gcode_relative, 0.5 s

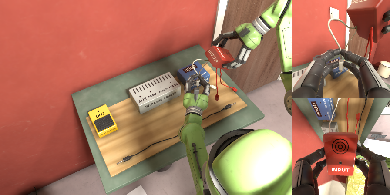R 503 -136 300, 24 63 -74, -97 9 -23, 63, tips 18 -40 147, 18 39 146, -18 38 147, -18 -41 147. L 523 -54 202, 76 -65 -1, -65 -76 0, 0, tips 17 3 146, 18 -7 147, -18 -12 145, -18 12 145. Base. Camera 25 379 956, 56 -23 -80, -47 -88 -8

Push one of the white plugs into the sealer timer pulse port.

T1 G91 G1 X0.0 Y0.0 Z0.0 A0.0 B0.0 C0.0 S48.2
T2 G91 G1 X-0.3 Y2.2 Z5.5 A-0.1 B0.2 C1.1 S0.0
